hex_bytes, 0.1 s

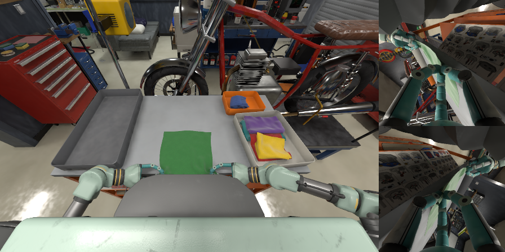R 111 588 183, -86 49 18, -42 -85 30, 0, tips 0 -6 149, 7 5 148, -8 6 149. L -132 586 179, 85 48 21, -41 86 -32, 0, tips 0 5 147, 7 -6 148, -8 -7 148. Base. Head 0 52. Camera 1490, 0 79 62, 100 0 0

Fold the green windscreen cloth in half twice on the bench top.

7FF8347EB82B87C8B7E2B8008008008008008008008008007F87CF7E97DB882748EA1800800800800800800800800800800800800800800
